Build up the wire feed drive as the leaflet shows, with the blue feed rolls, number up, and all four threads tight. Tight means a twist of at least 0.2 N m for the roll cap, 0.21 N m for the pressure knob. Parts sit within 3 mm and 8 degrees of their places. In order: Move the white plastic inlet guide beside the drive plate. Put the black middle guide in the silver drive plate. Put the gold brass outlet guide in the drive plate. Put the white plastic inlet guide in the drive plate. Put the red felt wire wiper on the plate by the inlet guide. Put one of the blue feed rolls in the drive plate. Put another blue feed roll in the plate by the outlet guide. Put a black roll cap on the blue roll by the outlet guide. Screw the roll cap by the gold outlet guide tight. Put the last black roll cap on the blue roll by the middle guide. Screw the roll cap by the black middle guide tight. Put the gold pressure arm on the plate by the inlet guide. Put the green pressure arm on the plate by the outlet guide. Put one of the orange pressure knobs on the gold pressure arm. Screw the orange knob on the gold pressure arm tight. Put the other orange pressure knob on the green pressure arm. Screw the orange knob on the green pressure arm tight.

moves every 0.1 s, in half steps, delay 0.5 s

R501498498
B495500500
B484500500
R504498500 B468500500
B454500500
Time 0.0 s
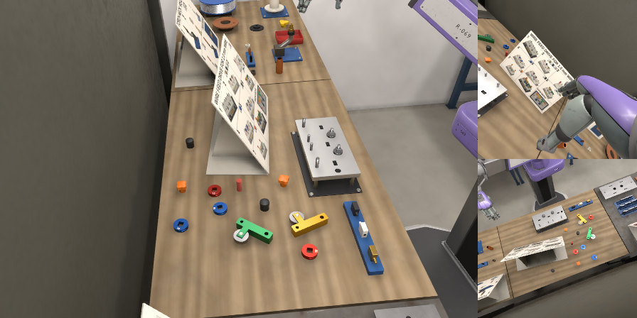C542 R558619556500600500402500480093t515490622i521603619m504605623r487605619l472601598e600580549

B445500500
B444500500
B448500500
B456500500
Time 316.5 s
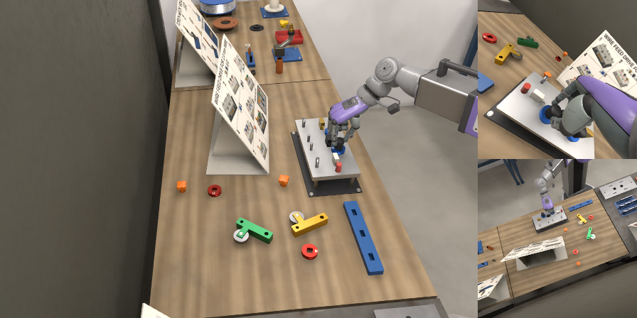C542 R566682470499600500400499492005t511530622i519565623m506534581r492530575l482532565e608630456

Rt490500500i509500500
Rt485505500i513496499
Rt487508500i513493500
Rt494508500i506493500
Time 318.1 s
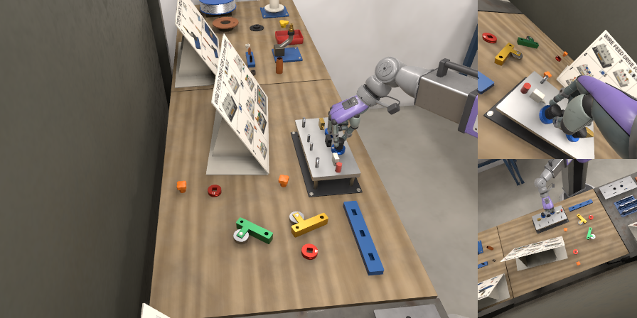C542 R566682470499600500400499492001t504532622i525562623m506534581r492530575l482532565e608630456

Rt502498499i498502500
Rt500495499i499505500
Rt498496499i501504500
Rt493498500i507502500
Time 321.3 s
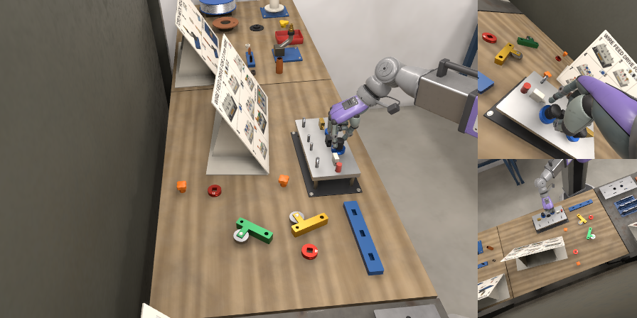C542 R566683471499600500400499492001t499533621i531562622m506534581r492530575l482532565e608630456

Rt511508498i494493498
Rt512508497i494493497
Rt512509496i493492497
Rt512510496i494491497
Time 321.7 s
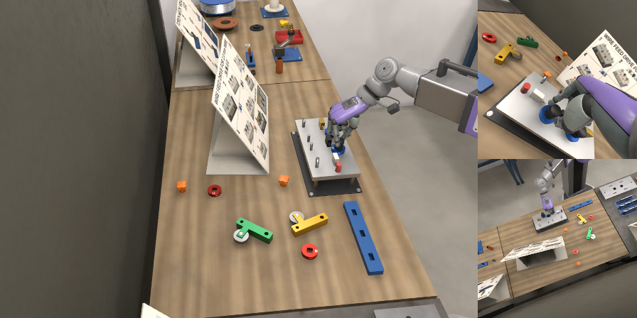C542 R566682471499600500400499492000t501534622i528558622m506534581r492530575l482532565e608630456

Rt511511496i495490497
Rt510512496
Rt504500500i497501500
Rt503497499i499503500
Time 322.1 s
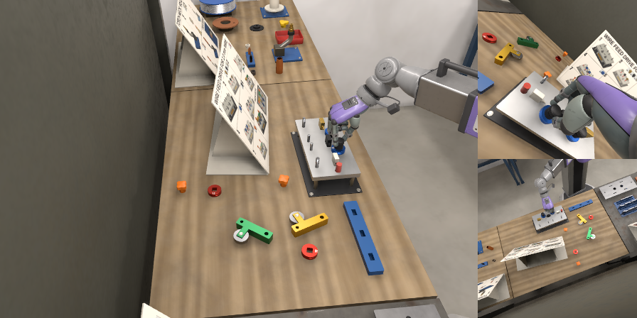C542 R566683470499600500400499492002t506531622i522563623m506534581r492530575l482532565e608630456

Rt501495499i499504500
Rt498497500i502503500
Rt492499500i508500500
Rt487504500i513496500
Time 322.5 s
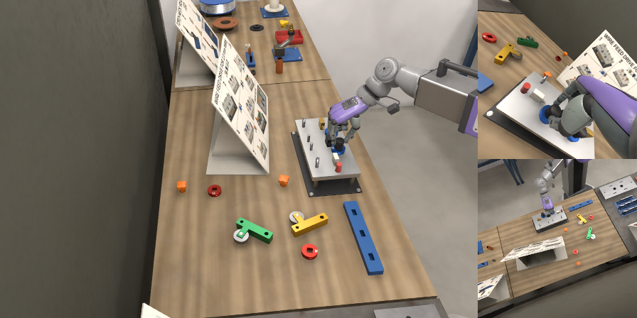C542 R566683471499600500400499492006t514529622i516566623m506534581r492530575l482532565e608630456

Rt486507500i513493500
Rt492508500i508493500
Rt500510500i500491499
Rt507512499i494489498
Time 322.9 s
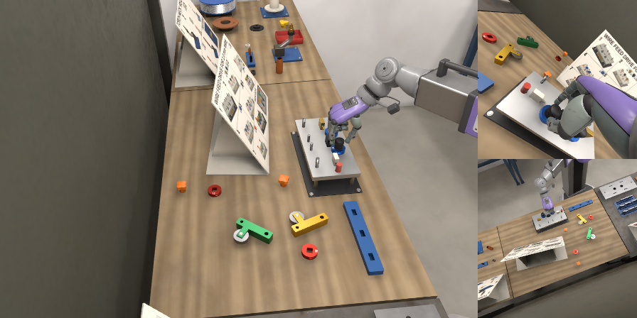C542 R566683471499600500400499492012t511525622i519570623m506534581r492530575l482532565e608630456

Rt509512498i493488497
Rt510508499i495493498
Rt511508498
Rt511508498i495493498
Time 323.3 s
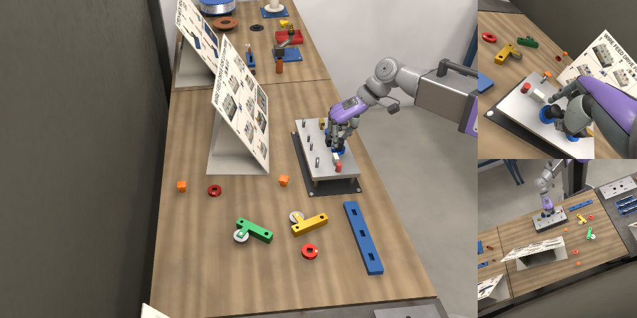C542 R566682471499600500400499492000t499533622i531561622m506534581r492530575l482532565e608630456

Rt512508497i495493498
Rt512508496i494492497
Rt512509496i494492497
R501500498t511510496i494490497
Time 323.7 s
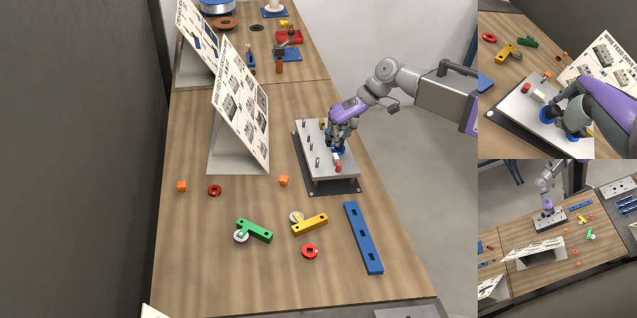C542 R566682470499600500400499492000t502534622i527559622m506534581r492530575l482532565e608630456

Rt510511496i495489497
Rt509512496
Rt503498500i498502500
Rt501495500i500504500
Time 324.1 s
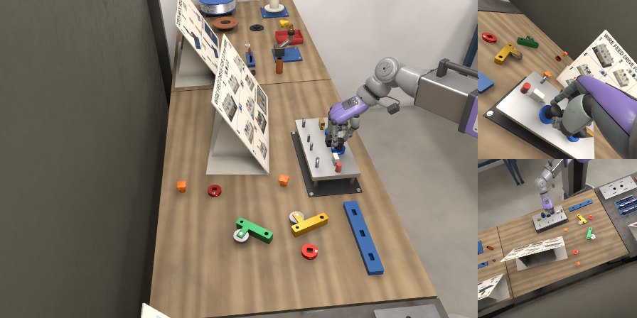C542 R566683471499600500400499492003t508530622i522563623m506534581r492530575l482532565e608631456

Rt500495500i501504500
Rt495498500i506502500
Rt488502500i511498500
Rt485506500i514494500
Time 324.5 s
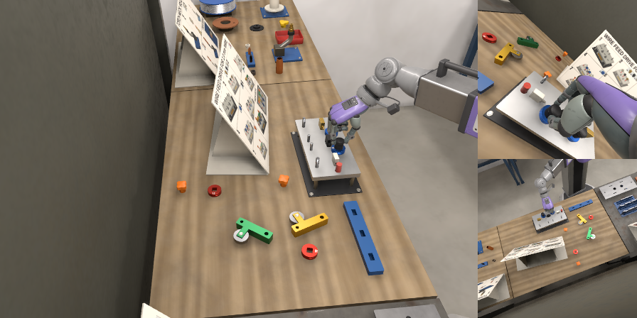C542 R566683471499600500400499492006t514529622i515566623m506534581r492530575l482532565e608631456

Rt489508500i510492500
Rt497509499i503492499
Rt505511499i496490498
Rt509512498i493488497
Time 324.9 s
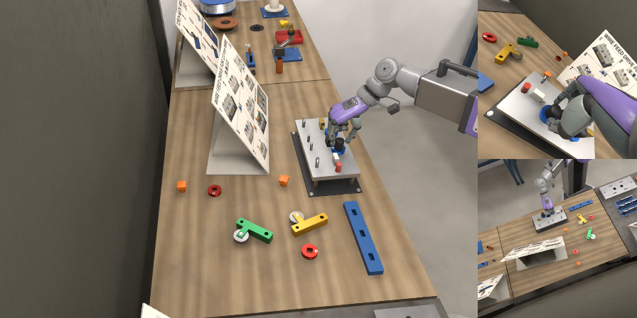C542 R566683470499600500400499492011t509526622i522569623m506534581r492530575l482532565e608631456

Rt510508499i495492498
Rt510508499i495493498
Rt511508498i495493498
Rt511508498i494493498
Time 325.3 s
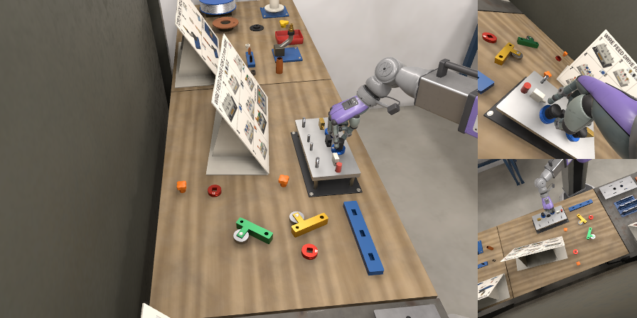C542 R566683471499600500400499492000t500534622i530559622m506534581r492530575l482532565e608631456

Rt512508497
Rt512509496i494492497
Rt512510496i494491497
Rt511511496i495490497
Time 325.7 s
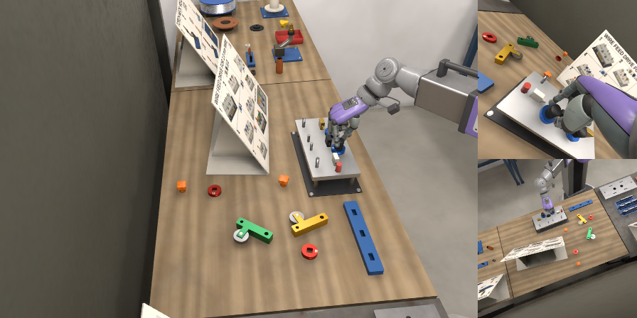C542 R566683470499600500400499492000t502534622i527560622m506534581r492530575l482532565e608631456

Rt509512496
Rt503499499i497501500
Rt502496499i498504500
Rt501495500i499504500
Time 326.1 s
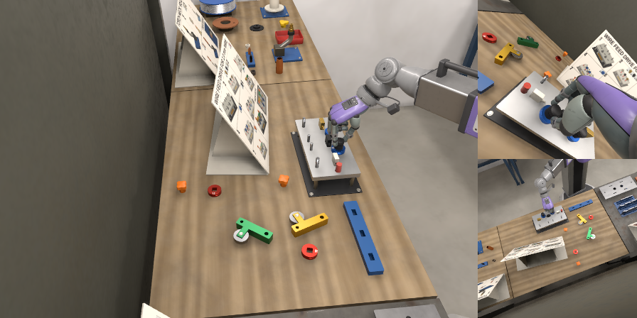C542 R566683470499600500400499492004t510530622i520564623m506534581r492530575l482532565e608631456

Rt497497500i503503500
Rt490500500i509500500
Rt486505500i514496500
Rt487508500i513493500
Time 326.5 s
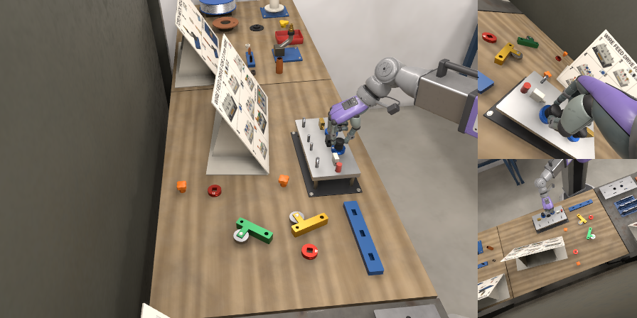C542 R566683470499600500400499492008t514528621i515567623m506534581r492530575l482532565e608631456

Rt494508500i506492499
Rt502510499i498490498
Rt508511498i494488497
Rt509512498i494489497
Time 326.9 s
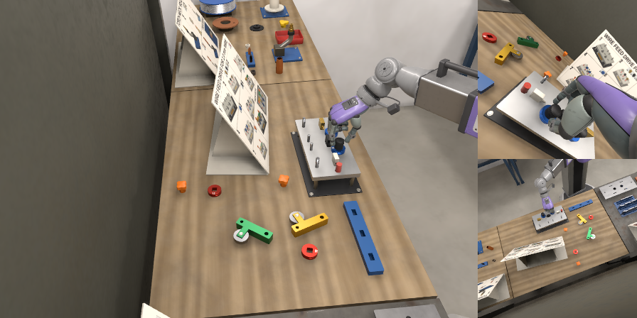C542 R566683470499600500400499492009t505527622i525568623m506534581r492530575l482532565e608631456

Rt510508499i495493498
hold
Rt511508498i494493498
Rt512508497i494493498
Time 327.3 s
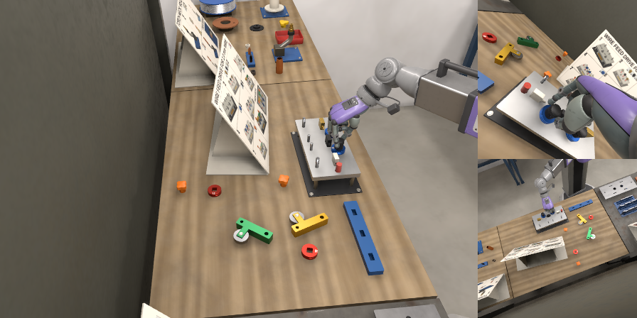C542 R566683471499600500400499492000t501535621i529558622m506534581r492530575l482532565e608631456

Rt513509497i494493498
Rt512510496i494491497
Rt511511496i494490497
Rt510512495
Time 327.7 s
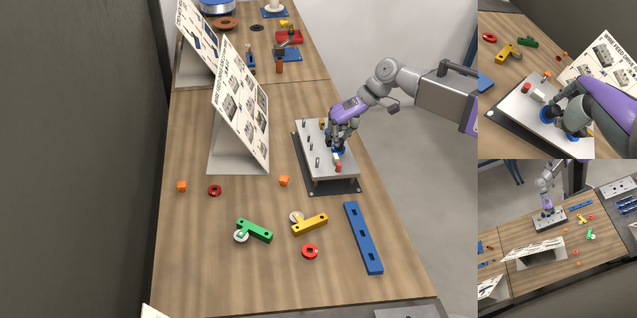C542 R566683470499600500400499492000t503533622i527560622m506534581r492530575l482532565e608631456

hold
Rt502498499i498502500
Rt501495500i499505500
Rt499496500i501504500
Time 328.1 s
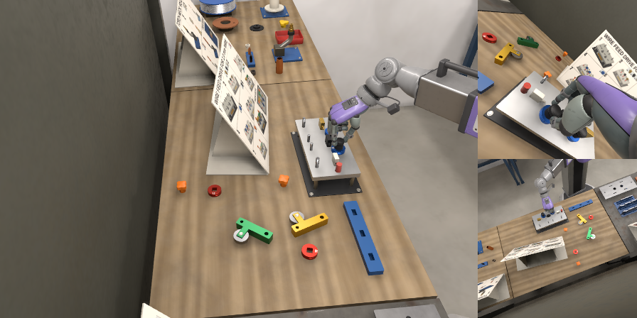C542 R566683470499600500400499492004t511530622i519565623m506534581r492530575l482532565e608631456

Rt493498500i507502500
Rt487503500i512498500
Rt486507500i514494500
Rt490508500i509492500
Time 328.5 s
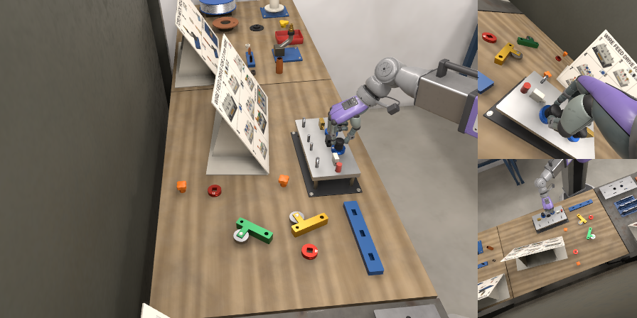C542 R566683470499600500400499492008t515527621i515567623m506534581r492530575l482532565e608631456

Rt499509499i502491499
Rt506511499i495489498
Rt509512498i493488497
Rt510508499i495492498
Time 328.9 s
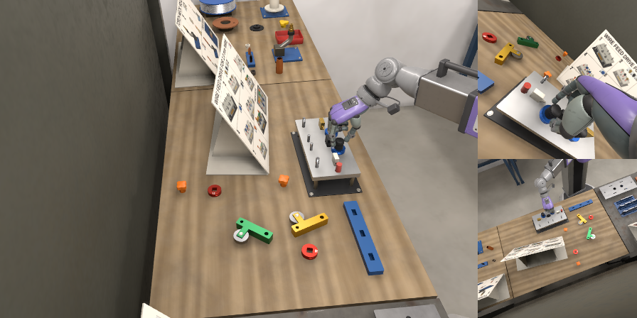C542 R566683470499600500400499492007t502528622i528567623m506534581r492530575l482532565e608631456

hold
Rt511508498i495494498
Rt512508498i494494498
Rt513508497i494494498
